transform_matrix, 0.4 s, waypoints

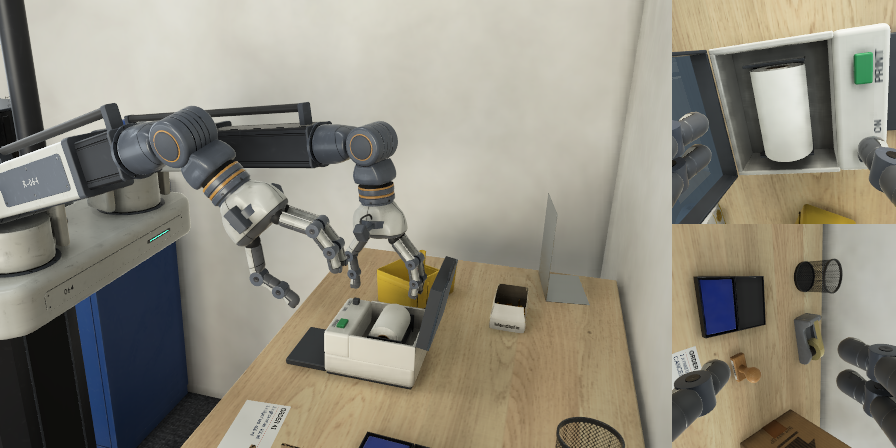R 667 -290 282, 71 0 -71, 71 0 71, 70, tips 0 -44 145, 12 43 147, -12 43 147. L 698 -21 158, 12 -2 -99, -97 19 -12, 97, tips 0 58 146, 12 -56 147, -12 -56 147. Camera 937 -991 632, -30 89 -34, 95 32 0
right matrix: -0.002 0.707 0.708 0.667 1.000 0.001 0.003 -0.290 0.001 0.708 -0.707 0.282; gripper: 0.070; thumb: 0.000 -0.044 0.145; index: 0.012 0.043 0.147; middle: -0.012 0.043 0.147
left matrix: -0.190 -0.974 0.121 0.698 -0.982 0.189 -0.016 -0.021 -0.008 -0.122 -0.992 0.158; gripper: 0.097; thumb: 0.000 0.058 0.146; index: 0.012 -0.056 0.147; middle: -0.012 -0.056 0.147

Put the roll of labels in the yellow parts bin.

right matrix: -0.002 0.707 0.708 0.667 1.000 0.001 0.002 -0.290 0.001 0.708 -0.707 0.283; thumb: 0.000 -0.044 0.146
left matrix: -0.599 -0.796 0.084 0.701 -0.800 0.599 -0.030 -0.021 -0.026 -0.085 -0.996 0.147; gripper: 0.098; index: 0.012 -0.057 0.147; middle: -0.012 -0.057 0.147
